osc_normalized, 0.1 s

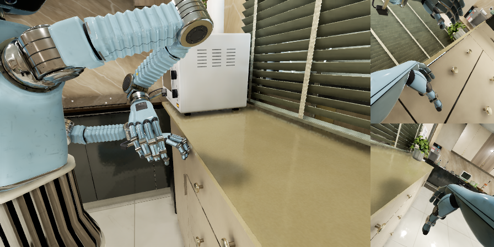R 232 -308 243, 7 -17 -98, -72 -69 7, 81, tips 16 40 127, 25 138 127, 6 138 127, -12 139 123, -28 141 106. L 407 -239 106, 4 -47 -88, -7 88 -48, 81, tips 16 -40 127, 25 -138 127, 6 -138 127, -11 -138 123, -27 -141 106. Camera -155 -641 482, 81 50 -31, 51 -86 -4

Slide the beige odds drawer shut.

[0.000, 0.000, 0.000, 0.000, 0.000, 0.000, -0.49, 0.000, 0.000, 0.000, 0.000, 0.000, 0.000, 0.000, 0.000, 0.000, 0.000, 0.000, 0.000, 0.000, 0.000, 0.000, -0.040, 0.031, 0.013, -0.007, 0.007, 0.001, -0.49, 0.000, 0.000, 0.000, 0.000, 0.000, 0.000, 0.000, 0.000, 0.000, 0.000, 0.000, 0.000, 0.000, 0.000, 0.000]
